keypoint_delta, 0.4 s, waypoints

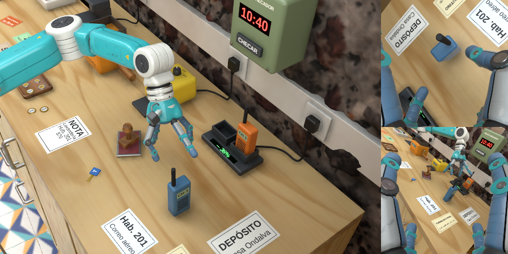R -201 611 261, 14 7 99, 93 34 -16, 126, tips 0 -73 123, 72 0 123, 0 72 123, -72 0 123. L -28 729 670, 19 87 -46, -81 -12 -57, 73, tips 0 43 123, 95 0 110, 0 -43 123, -90 0 114. Camera 905, 1 70 72, 100 -2 0

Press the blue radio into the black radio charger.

R500499500 L504525484500500497504500506t500500500i502500498m500500500r496500496
